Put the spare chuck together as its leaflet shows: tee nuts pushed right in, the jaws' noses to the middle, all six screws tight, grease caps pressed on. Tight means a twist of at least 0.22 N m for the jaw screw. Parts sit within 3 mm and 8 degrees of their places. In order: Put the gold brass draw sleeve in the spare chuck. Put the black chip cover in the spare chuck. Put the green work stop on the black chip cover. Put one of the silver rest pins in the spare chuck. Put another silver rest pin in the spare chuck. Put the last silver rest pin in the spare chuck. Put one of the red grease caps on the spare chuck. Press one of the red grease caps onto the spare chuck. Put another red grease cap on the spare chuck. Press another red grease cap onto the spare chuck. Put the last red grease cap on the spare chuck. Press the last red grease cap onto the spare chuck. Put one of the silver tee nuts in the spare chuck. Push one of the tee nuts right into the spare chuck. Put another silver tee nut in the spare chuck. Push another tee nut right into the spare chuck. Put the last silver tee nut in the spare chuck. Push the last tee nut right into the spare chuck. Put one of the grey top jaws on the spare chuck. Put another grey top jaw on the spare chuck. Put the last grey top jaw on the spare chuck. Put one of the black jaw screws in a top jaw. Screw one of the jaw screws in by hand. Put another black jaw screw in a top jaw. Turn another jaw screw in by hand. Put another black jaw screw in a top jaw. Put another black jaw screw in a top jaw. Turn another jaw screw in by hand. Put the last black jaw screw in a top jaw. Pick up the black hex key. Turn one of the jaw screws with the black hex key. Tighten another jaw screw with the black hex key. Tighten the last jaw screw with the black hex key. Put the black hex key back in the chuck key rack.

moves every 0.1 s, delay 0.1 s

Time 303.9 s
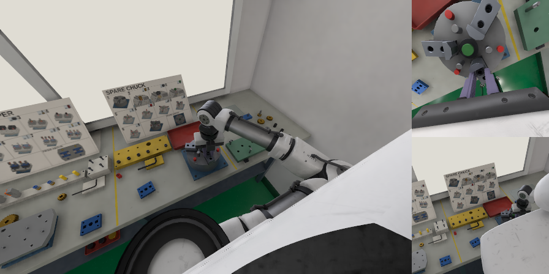C549 R502628341499600501596501529021e574578285 E474549

R501500501500480499500
R501500501500480500500
R501500500500480500500
R501500500500480500500
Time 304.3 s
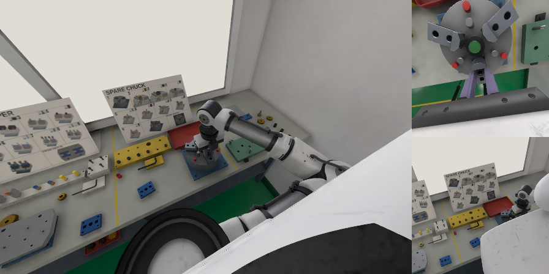C549 R503628341499600501585500552021e574579285 E474549

R501500501500480500500
R501500501500482500500
R501500500500489500500
R500500500500496500500
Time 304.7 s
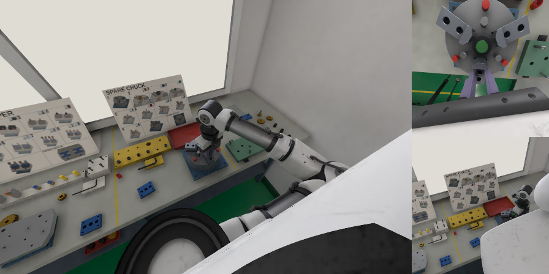C549 R503628341499600501568500573021e574580285 E474549

hold
R500500500500500500479
hold
R500500500
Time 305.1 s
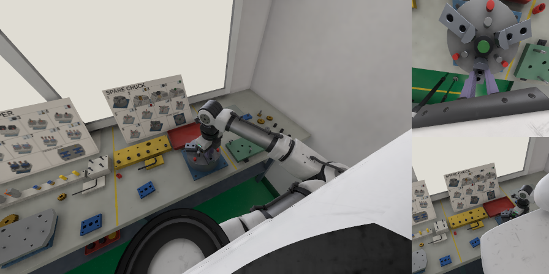C549 R503628341499600501567500574020e574580285 E474549

hold
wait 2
R500500500500501500500
R499501500500508500500e500496500
R499501501500516500500
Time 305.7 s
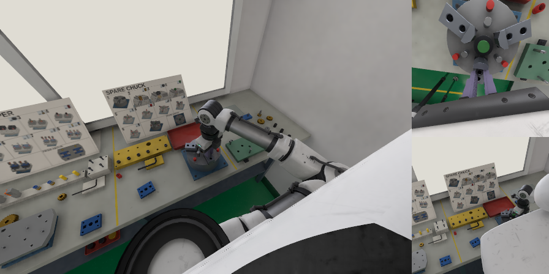C549 R503628341499600501568500573015e574579285 E474549

R499501501500520500500
R499501501500520500500
R498501501500520500500e500496500
R498501500501520500500
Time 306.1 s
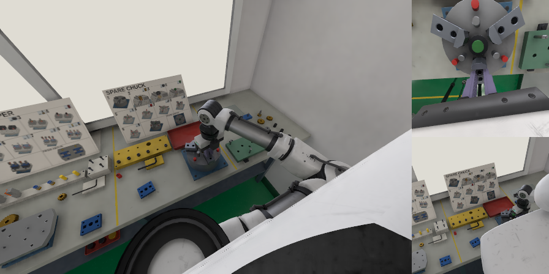C549 R503628341499600500586500552015e574578286 E474549

R498501500501520500500
R499501501500520500500
R499501501500520501500e500497500
R499501501500519501500
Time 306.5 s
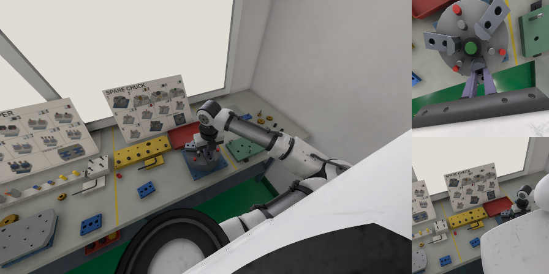C549 R503628341500600500597500525015e574577286 E474549

R499500501500512500500
R499500501500505500500
hold
hold
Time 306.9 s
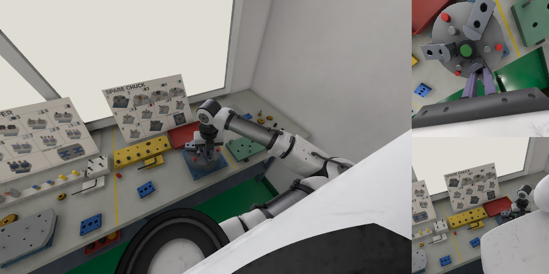C549 R502627341500600500599500510015e574576286 E474549

R500500501501500500514
R500500501501500500508
hold
hold
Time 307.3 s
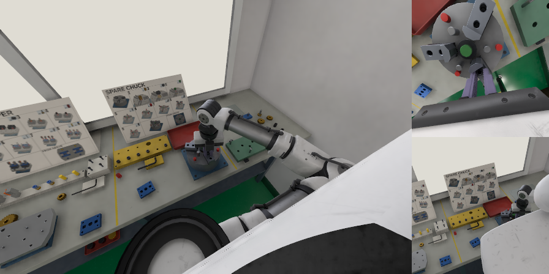C549 R502627341500600501600500510015e574576286 E474549

hold
hold
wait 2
R500500499500492500500
R501500499500483500500
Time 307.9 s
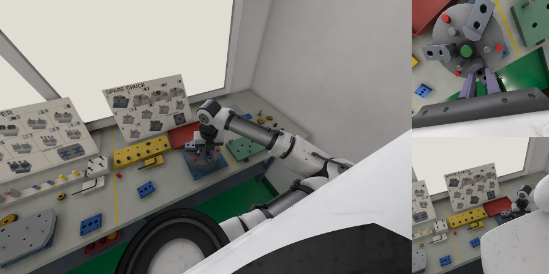C549 R502627341500600501599500511023e574576286 E474549

R501500500500480500500
R502500500500480500500
R501500500500480500500
R501500500500480500500
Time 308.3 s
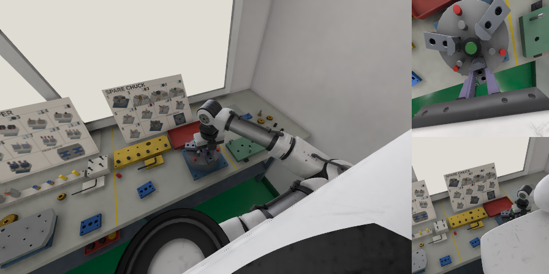C549 R503627341499600501592500539023e575578285 E474549

R501500501500480500500
R501500501500480500500
R501500501500480500500
R501500501500481500500
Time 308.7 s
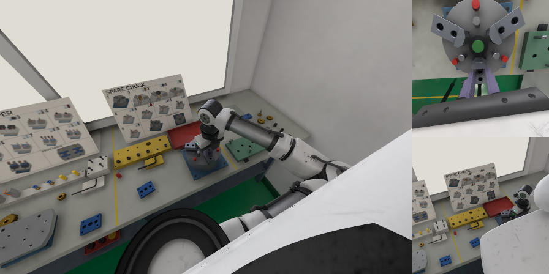C549 R503627341499600500574501567023e575579285 E474549

R500500501500488500500
R500500500
hold
hold
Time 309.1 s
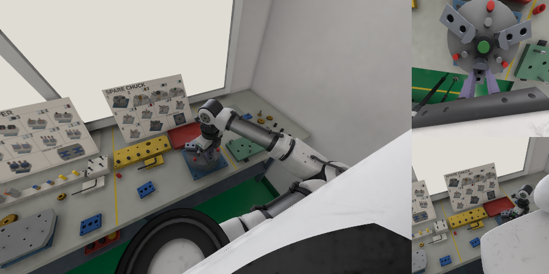C549 R503627341499600500567501574023e574579285 E474549

R500499499
R501499499500500500477
R501499499
hold
hold
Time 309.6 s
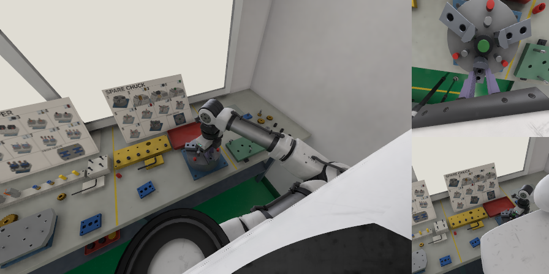C549 R503627341499600500567501574023e575579285 E474549

hold
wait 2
R500502500
R500503500500502500500
R500503500500508500500
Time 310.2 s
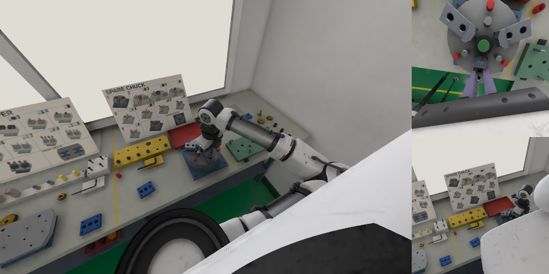C549 R503627341499600501567501574015e575579285 E474549

R499503500500515499500
R499503499499520499500
R499503499499521500500
R499502500500520500500
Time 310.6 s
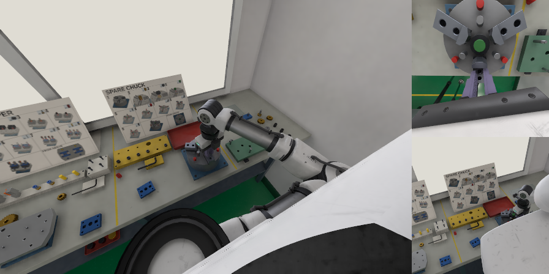C549 R503627341499600500584500555014e574579285 E474549

R498502500500520500500
R498502500500520500500
R498502501500521500500
R498502501500521500500
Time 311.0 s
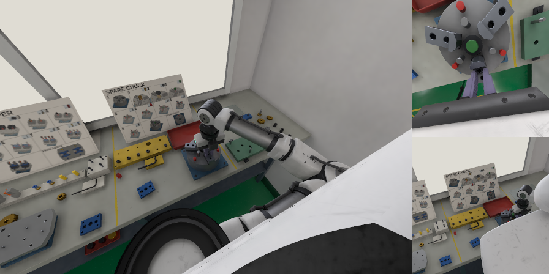C549 R503627340500600501595500532013e574579286 E474549

R499502501500519501500
R499502501500512501500
hold
hold
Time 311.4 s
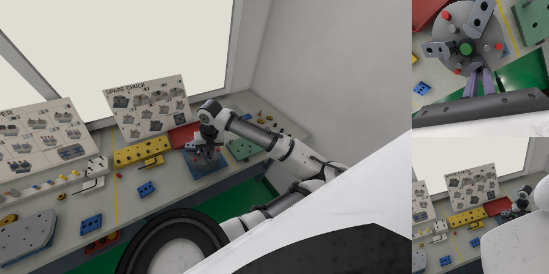C549 R503627340499600500599501511013e574580286 E474549

R500502501501500500515
R500502501501500500508
hold
hold
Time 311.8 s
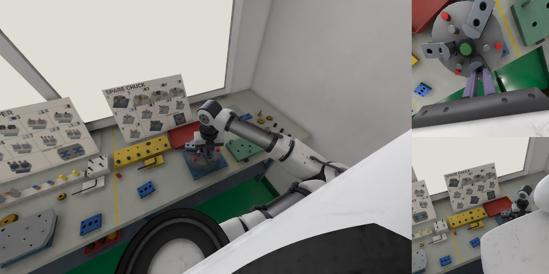C549 R503627340499600501599501511013e574580285 E474549

hold
hold
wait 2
R500500500500499500500
R500499500500492500500
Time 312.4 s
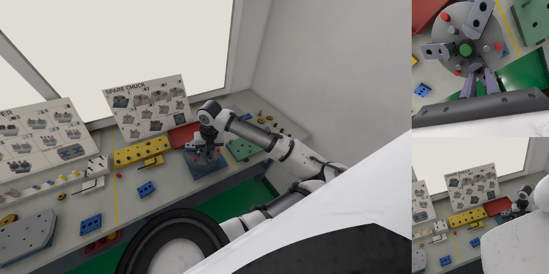C549 R503627340499600501599501511021e574580285 E474549

R501498500500485500500
R501498500500481500500
R501499500500480500500
R501500501500480500500
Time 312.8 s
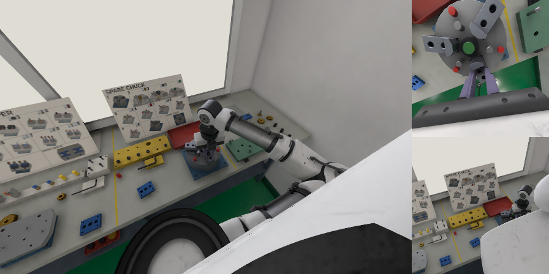C549 R503627340499600501595500532021e574581285 E474549

R501500501500480500500
R500500501500480500500
R500500500500480500500
R501500500500480500500
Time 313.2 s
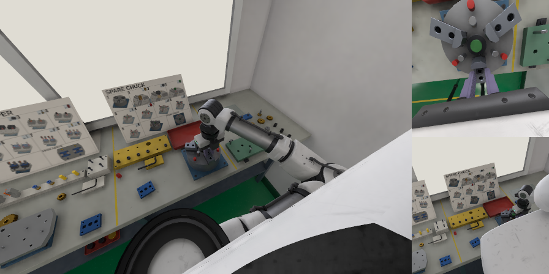C549 R503627341499600501581501558021e574582285 E474549

R502500501500481499500
R501500501500488499500
R500500500500496500500
hold
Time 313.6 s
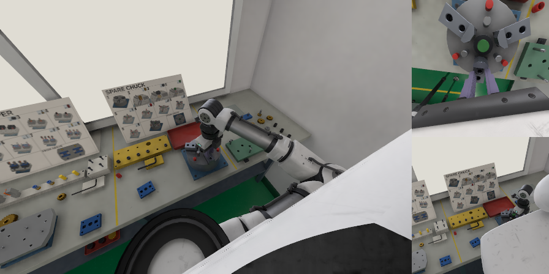C549 R503627341499600500567500574021e574582285 E474549

R500500500500500500479
R500500500500500500500
hold
hold
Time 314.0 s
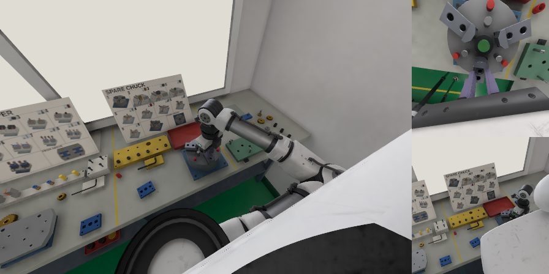C549 R503627341499600500567500574016e574582285 E474549

hold
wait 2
R499501500
R499503500500501500500
R499503500500508500500
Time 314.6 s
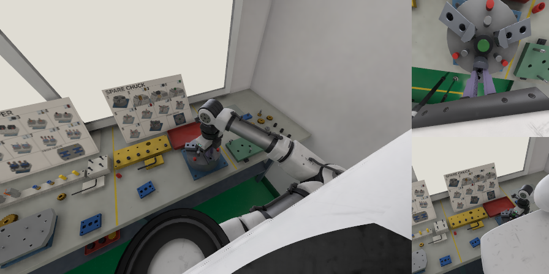C549 R503627341499600501567500574013e574582286 E474549

R499503499500516500500
R498503500500520500500
R498503500500520500500
R498503500500520501500
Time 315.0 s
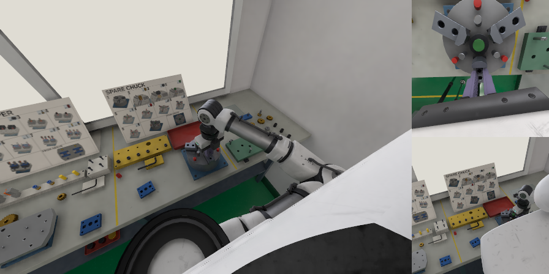C549 R503627341500600501584500555013e574583286 E474549

R499503500500520501500
R499503500499521500500
R499503500499521500500
R499503500500520500500
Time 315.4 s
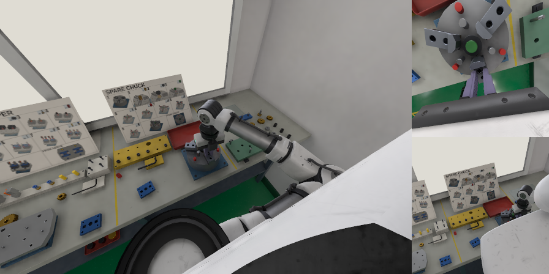C549 R503627340499600501596500528013e574583286 E474549

R499503501500519500515
R499503501500513500508
hold
hold
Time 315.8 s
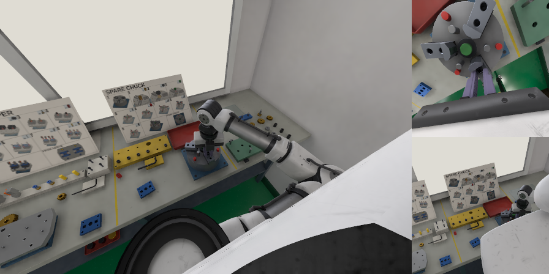C549 R502627340499600501599500510013e574584286 E474549

hold
hold
R500499500500499500500
R501498500500492500500
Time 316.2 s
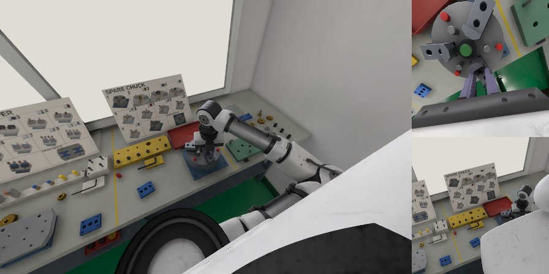C549 R502628340499600501599500511021e574584286 E474549

R501497500500484500500
R501498500500481500500
R501499500500480500500
R501500500500480500500
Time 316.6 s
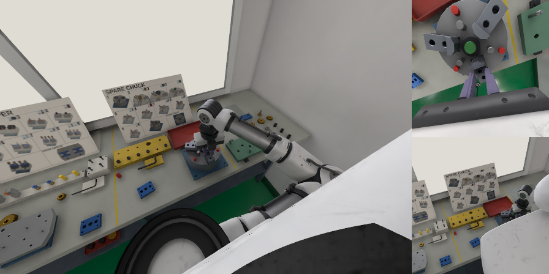C549 R503627340499600501593501535021e574584286 E474549

R502500501500480500500
R501500501500480500500
R501500501500480499500
R501500500500480499500
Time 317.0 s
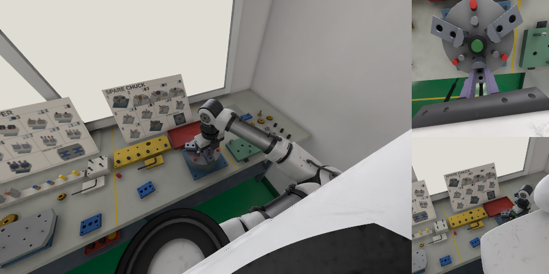C549 R503627341499600501577500564021e574585286 E474549

R501500500500481500500
R501500500500488500500
R500500500500496500500
hold
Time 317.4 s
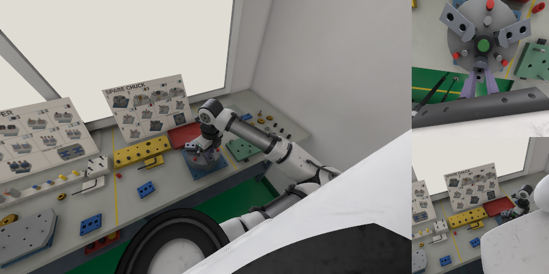C549 R503627341499600500567500574021e574585286 E474549

R500500500500500500479
hold
hold
hold
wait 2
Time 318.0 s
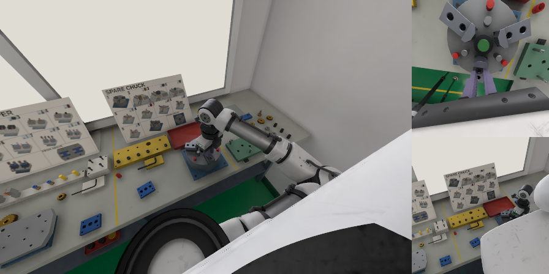C549 R503627341499600500567500574014e574585286 E474549

R499501501
R499502501
R499503500500502501500
R499504500500508501500
R498504500500515500500
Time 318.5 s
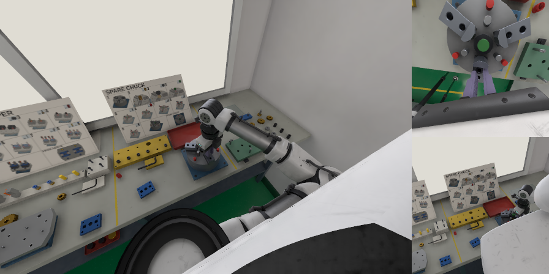C549 R503627341499600500569500573013e574586286 E474549

R498503500500520500500
R498503500500521500500
R498503500500520500500
R498503500500520500500
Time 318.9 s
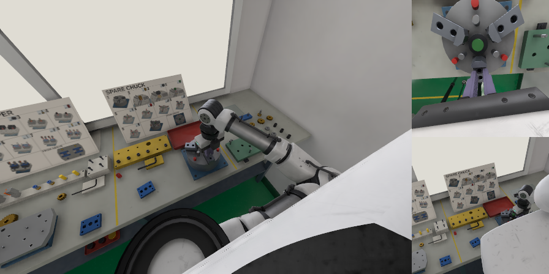C549 R503627340499600501586500552013e574586286 E474549

R498503501500521500500
R499503501500521500500
R499504501500520500500
R499504501500519500500
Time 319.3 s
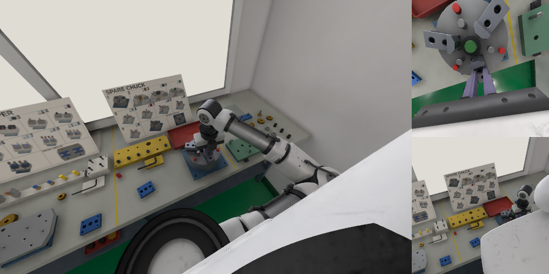C549 R503627340500600501597500525013e573587287 E474549

R499504501500513500500
hold
hold
R500503501500500500515
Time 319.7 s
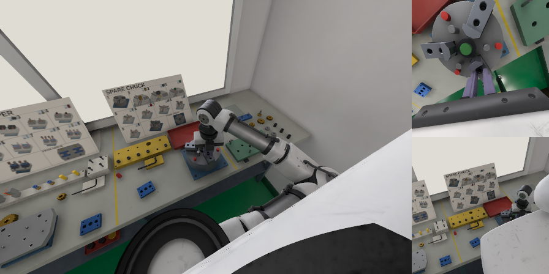C549 R502627340500600501599500510013e573587287 E474549

R500503501500500500510
hold
hold
hold
R501500500
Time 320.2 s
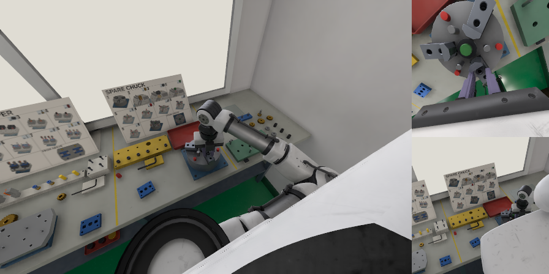C549 R502628340500600501599500511023e573587286 E474549

hold
hold
hold
R500499500500492500500e503484498
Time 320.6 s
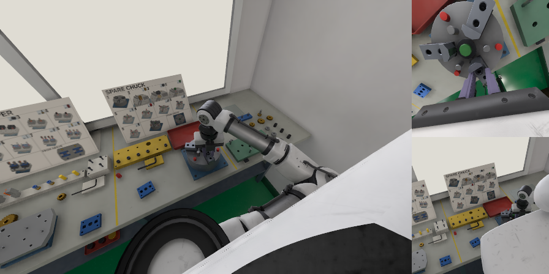C549 R503628340500600501599500510023e573587286 E474549

R501497500500484500500
R501497500500480500500
R501499501500480501500e501495499
R501500501500480500500
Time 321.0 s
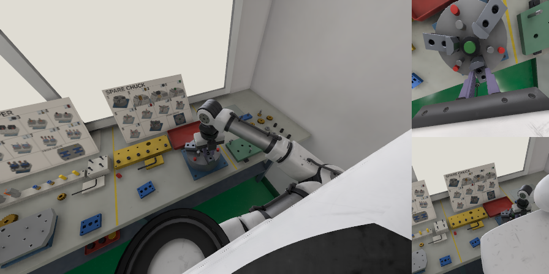C549 R503626341499600501593500536023e574582286 E474549

R501500500500480500500
R500499500500480500500
R501501500500480500500
R501501501500480500500e500499499
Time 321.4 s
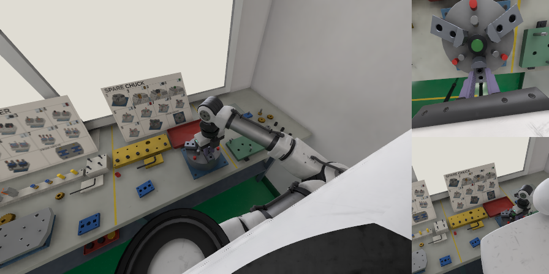C549 R503624341499600501579500561023e574581286 E474549

R501500501500481500500
R500500501500488500500
R500501500
hold
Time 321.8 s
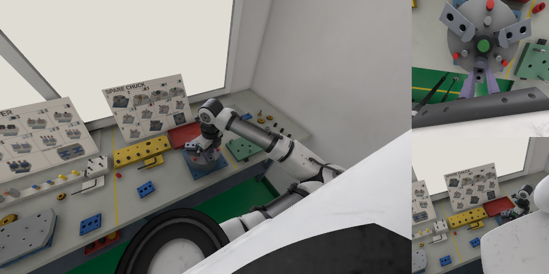C549 R503626341499600500567501575023e574582285 E474549

hold
R500501500
R500502500500500500477
hold
hold
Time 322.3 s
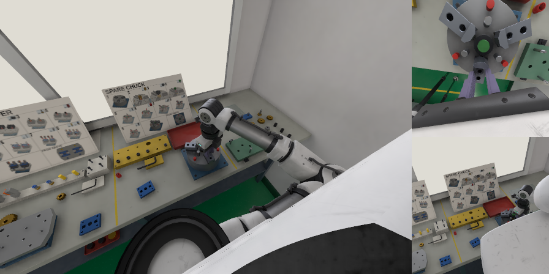C549 R503627341499600500567500574023e574582285 E474549

hold
hold
hold
hold
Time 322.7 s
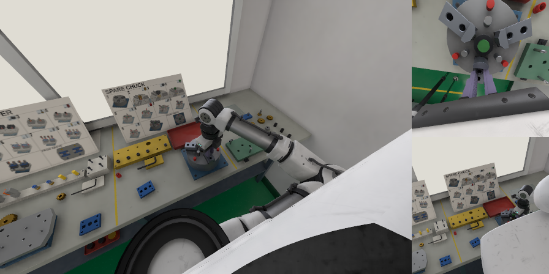C549 R503627341499600500567500574015e574582285 E474549

hold
R500499500e501494499
R500498500e501488499
R500497500
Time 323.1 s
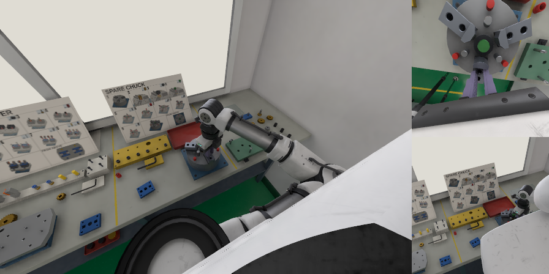C549 R503627341499600500567500574015e574580285 E474549

R500496500
hold
hold
R499498500
R499500500501502500500
